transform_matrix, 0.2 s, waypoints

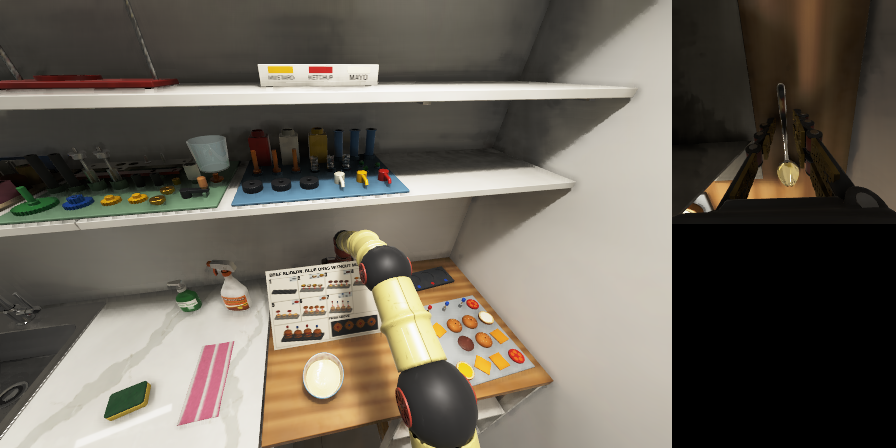R 769 131 21, 0 0 -100, 99 12 0, 29. Base. Camera 69 190 866, 82 -3 -57, -4 -100 0
matrix: -0.119 0.993 0.003 0.769 0.993 0.119 0.001 0.131 0.001 0.004 -1.000 0.021; gripper: 0.029
base: 0.000 0.000 0.000

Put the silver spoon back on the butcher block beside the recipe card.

matrix: -0.119 0.993 0.002 0.769 0.993 0.119 0.003 0.131 0.002 0.002 -1.000 0.019; gripper: 0.030
